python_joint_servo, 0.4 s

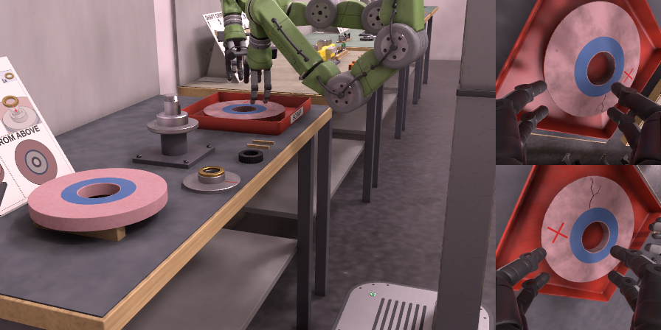R joints -1 35 48 23 135 158 -1, 600 -97 125, -21 35 -91, -49 77 41, 79, tips 18 -47 147, 18 48 147, -18 48 147, -18 -48 147. L joints -10 -6 39 102 133 157 -103, 482 50 109, 23 -36 -90, 49 -76 43, 79, tips 18 48 147, 18 -47 147, -18 -48 147, -18 48 147. Torso joints 697. Base. Camera -101 1569 439, 35 -88 -33, -93 -37 -2
right.servo_j([-0.022, 0.606, 0.832, 0.409, 2.352, 2.754, -0.024])
right.gripper.move(0.079)
right.move_thumb(0.018, -0.047, 0.147)
right.move_index(0.018, 0.048, 0.147)
right.move_middle(-0.018, 0.048, 0.147)
right.move_ring(-0.018, -0.048, 0.147)
left.servo_j([-0.167, -0.102, 0.689, 1.777, 2.314, 2.742, -1.803])
left.gripper.move(0.079)
left.move_thumb(0.018, 0.048, 0.147)
left.move_index(0.018, -0.047, 0.147)
left.move_middle(-0.018, -0.048, 0.147)
left.move_ring(-0.018, 0.048, 0.147)
torso.move(0.697)
base.move(0.000, 0.000, 0.000)

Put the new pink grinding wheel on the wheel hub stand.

right.servo_j([0.014, 0.318, 1.105, 0.531, 2.313, 2.881, 0.089])
right.gripper.move(0.080)
left.servo_j([-0.074, -0.147, 0.937, 1.534, 2.308, 2.884, -2.165])
left.move_index(0.018, -0.048, 0.147)
left.move_ring(-0.018, 0.047, 0.147)
